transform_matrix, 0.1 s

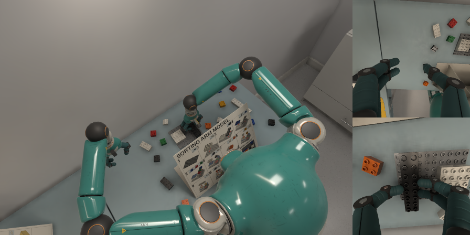R 483 -36 838, 0 0 -100, 6 100 0, 25, tips 0 -23 129, 12 19 131, -12 19 131. L 464 365 1064, 0 0 -100, -1 -100 0, 49, tips 0 34 145, 12 -32 146, -12 -32 146. Base. Camera 4 304 1932, 46 -24 -86, -59 -80 -9
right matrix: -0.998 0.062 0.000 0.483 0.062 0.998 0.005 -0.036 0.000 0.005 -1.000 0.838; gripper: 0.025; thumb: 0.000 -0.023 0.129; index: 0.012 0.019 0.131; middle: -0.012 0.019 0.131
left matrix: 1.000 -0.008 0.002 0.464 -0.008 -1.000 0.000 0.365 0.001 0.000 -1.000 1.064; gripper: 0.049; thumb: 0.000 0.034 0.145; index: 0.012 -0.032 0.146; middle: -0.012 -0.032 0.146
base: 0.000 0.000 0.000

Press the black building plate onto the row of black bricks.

right matrix: -0.998 0.062 0.001 0.482 0.062 0.998 0.005 -0.036 0.000 0.005 -1.000 0.837; gripper: 0.010; thumb: 0.000 -0.019 0.127; index: 0.012 0.017 0.130; middle: -0.012 0.017 0.129
left gripper: 0.050; index: 0.012 -0.033 0.146; middle: -0.012 -0.033 0.146
